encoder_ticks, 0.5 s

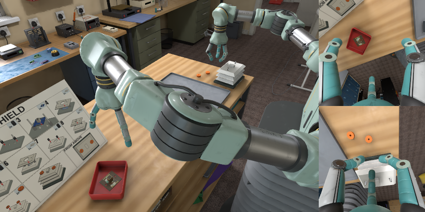R joints 105 54 -100 71 -121 117 -63, 549 -442 117, -1 1 -100, -76 -65 0, 40, tips 0 -28 147, 24 14 147, -24 14 147. L joints 121 37 -115 65 -105 118 -106, 579 328 220, 0 0 -100, 0 -100 0, 142, tips 0 82 147, 71 -41 147, -71 -41 147. Torso joints 306. Base. Camera 208 636 655, 45 -64 -62, -84 -54 -5
3247,2660,906,2856,672,3379,1329,40,0,-28,147,24,14,147,-24,14,147,3427,2467,738,2788,848,3388,844,142,0,82,147,71,-41,147,-71,-41,147,306,0,0,2048

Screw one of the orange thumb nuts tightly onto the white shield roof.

3159,2589,899,2714,719,3263,1050,40,0,-28,147,24,14,147,-24,14,147,3429,2469,739,2791,848,3388,846,142,0,82,147,71,-41,147,-71,-41,147,306,0,0,2048
